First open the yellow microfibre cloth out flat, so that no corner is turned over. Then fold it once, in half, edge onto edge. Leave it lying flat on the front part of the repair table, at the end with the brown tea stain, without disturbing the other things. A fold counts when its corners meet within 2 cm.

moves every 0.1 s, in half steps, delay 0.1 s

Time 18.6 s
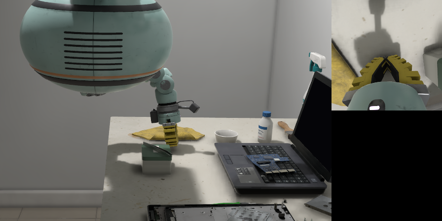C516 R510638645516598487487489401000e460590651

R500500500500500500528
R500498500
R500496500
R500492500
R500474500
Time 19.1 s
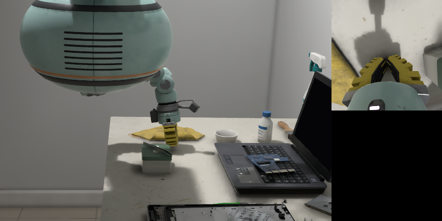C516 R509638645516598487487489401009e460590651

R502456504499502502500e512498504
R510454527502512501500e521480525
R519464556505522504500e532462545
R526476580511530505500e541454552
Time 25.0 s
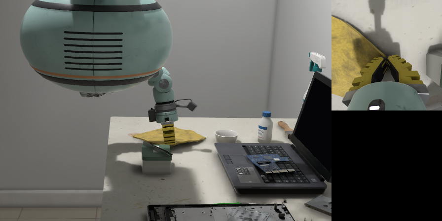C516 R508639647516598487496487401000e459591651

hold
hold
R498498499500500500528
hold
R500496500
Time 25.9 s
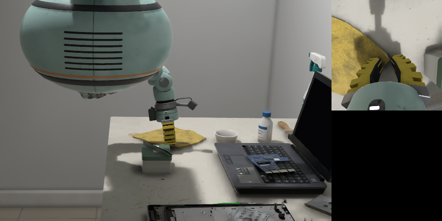C516 R508636647516598486496487401024e460591650

R520464554508526503500e530458551
R527476579509536504500e539446562
R530484588511538505500e547456551
R534492593513542507500e558468537
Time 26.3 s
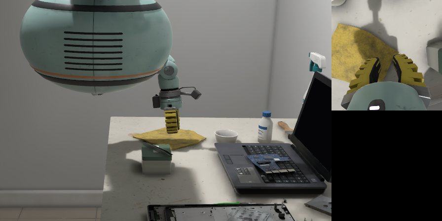C516 R512629658511599488478491403029e467583660

R536496597513546507500
R537496603515548506500
R537498603515548506500
R530500588513542507500
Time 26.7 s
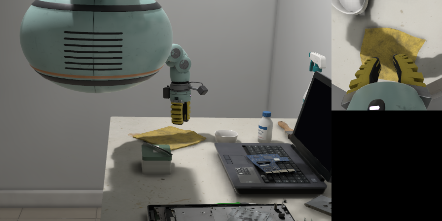C516 R518628675505600493453496412029e478580664

R525502568511534505500
R512502538508520503500
R501502516
R498500503503502502500
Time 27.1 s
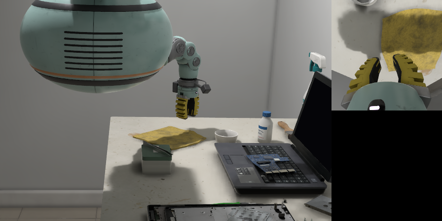C516 R523628690501600499434500425029e491577665

hold
hold
hold
R500530500500502500500
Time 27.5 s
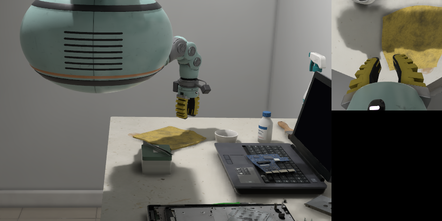C516 R523628690500600500434500425029e491577665

R503560500500504500500
R503574500
R501562498500502500500
R499538502
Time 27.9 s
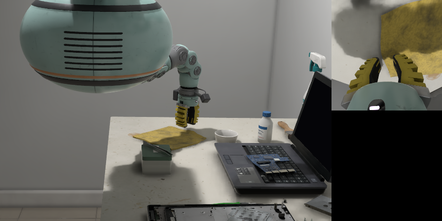C516 R524638690500600500432500426029e494583663

R500516500
hold
hold
hold
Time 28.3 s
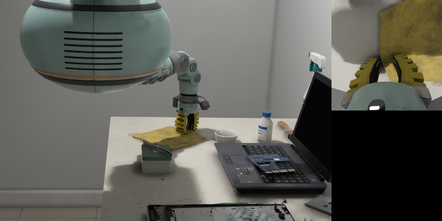C516 R524641690500600500432499427030e495583662

R500502500501500498470
hold
hold
R500502500500500500500
hold
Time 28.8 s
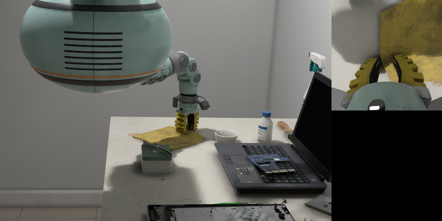C516 R524641690500600500432500427028e494584662

hold
hold
hold
hold
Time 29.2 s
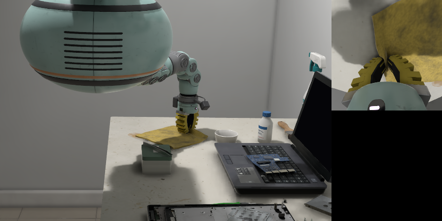C516 R523641690500600500432500427003e494584662

hold
hold
hold
hold
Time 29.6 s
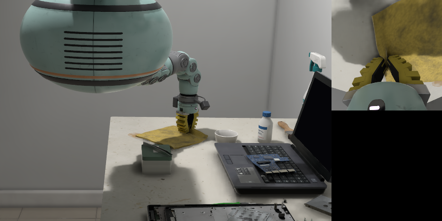C516 R524641690500600500432500427001e494584662

R498482499
R496460495
R488444489
R481442482500498500500
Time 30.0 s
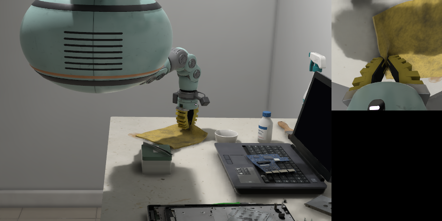C516 R523635689500600501432501427001e491581663

R471444472
R462448463498496499500
R453462452
R447478447497496500500
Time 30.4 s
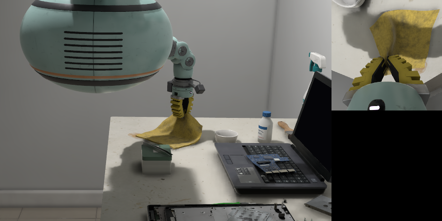C516 R516624682501600501433502426001e479578665

R442500443498496503500e428496490
R444518445499496502500
R449540448497496500500
R456552456497496500500e453540469
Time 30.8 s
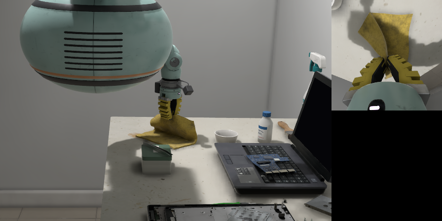C516 R505627671500600501435501424001e465579662

R466556465e466542468
R476550475
R486532485
hold
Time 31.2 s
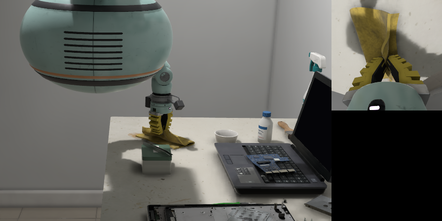C516 R499637665500600500436500424001e460586657

hold
R500500503500498500500
hold
hold
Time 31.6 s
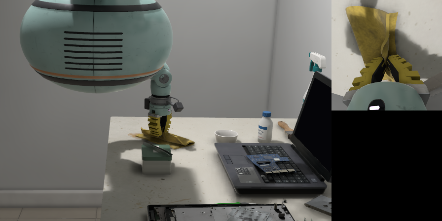C516 R500637666500600500436500423001e460586657

hold
R501498498500500500540
R501498498500500500540
R500496500500500500540
R500492500500500500540
R500472500500500500540
